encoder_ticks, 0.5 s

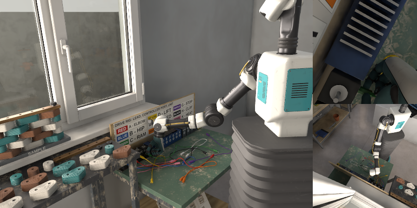R joints 29 20 51 24 -69 129, 548 -406 30, 65 41 -64, -48 -44 -76, 0, tips 14 36 105, 19 56 108, 7 44 63, -10 42 56, -22 41 51. Torso joints 385. Base. Camera 469 944 783, 1 -95 -30, -100 0 -4
2383,2272,2626,2319,1265,3512,0,14,36,105,19,56,108,7,44,63,-10,42,56,-22,41,51,385,0,0,2048

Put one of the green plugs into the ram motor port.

2374,2272,2645,2318,1261,3517,10,15,26,106,18,66,108,7,43,66,-10,41,58,-22,40,52,385,0,0,2048
